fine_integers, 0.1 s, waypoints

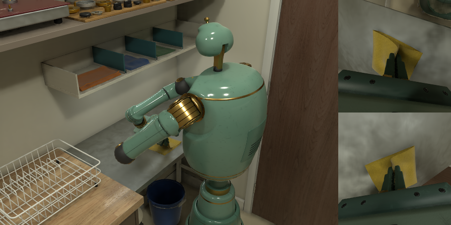R 445 -16 911, -7 -50 -87, 3 -87 49, 4. L 336 -17 908, 12 -49 -86, -3 87 -49, 4. Base. Camera -612 1166 1919, 54 -69 -48, -79 -61 -1
44480,-1594,91098,26213,200,-1011,410,33566,-1723,90838,-901,29294,-7717,363,0,0,0

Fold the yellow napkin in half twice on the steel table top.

44494,-1448,90825,26284,226,-972,189,33564,-1659,90679,-897,29301,-7636,131,0,-39,4
